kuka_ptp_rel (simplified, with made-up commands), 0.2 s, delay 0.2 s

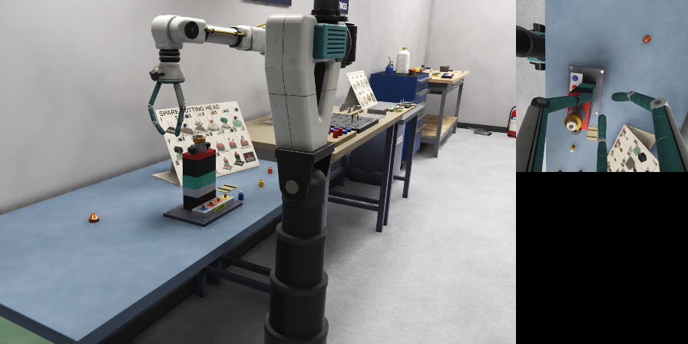R joints 89 45 -85 123 92 -95 101, 491 -131 262, -1 0 -100, 92 -39 -1, 41, tips 0 -27 199, 23 13 200, -23 14 200. Torso joints 421. Base. Camera -382 926 548, 46 -84 -29, -87 -49 3

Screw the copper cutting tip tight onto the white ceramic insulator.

PTP_REL {A1 -1.59, A2 -4.30, A3 -1.34, A4 -5.14, A5 -2.22, A6 1.31, A7 -9.23}
GRIP(42.0)
